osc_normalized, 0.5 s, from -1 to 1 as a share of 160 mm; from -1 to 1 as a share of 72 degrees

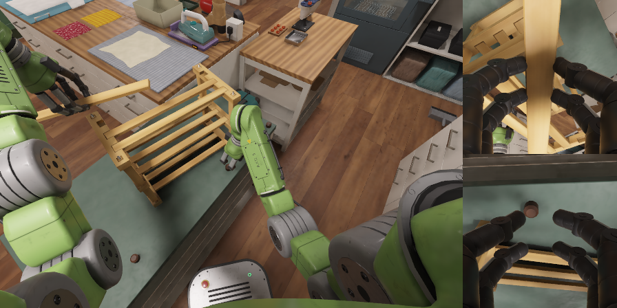R 505 -97 132, 12 12 -99, -67 74 1, 25, tips 18 -21 146, 18 20 146, -18 21 147, -18 -21 147. L 601 318 406, 15 -20 -97, 99 2 15, 21, tips 18 18 145, 18 -19 146, -18 -19 146, -18 18 146. Base. Camera 103 -12 801, 54 -10 -84, -19 -98 0

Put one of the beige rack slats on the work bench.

[0.001, 0.002, 0.000, 0.000, 0.000, 0.000, 0.60, 0.000, 0.000, 0.000, 0.000, 0.000, 0.000, 0.000, 0.000, 0.000, 0.000, 0.000, 0.000, -0.330, 0.551, -0.330, -0.061, -0.042, -0.167, 0.90, 0.000, 0.000, 0.000, 0.000, 0.000, 0.000, 0.000, 0.000, 0.000, 0.000, 0.000, 0.000, 0.000, 0.000, 0.000]
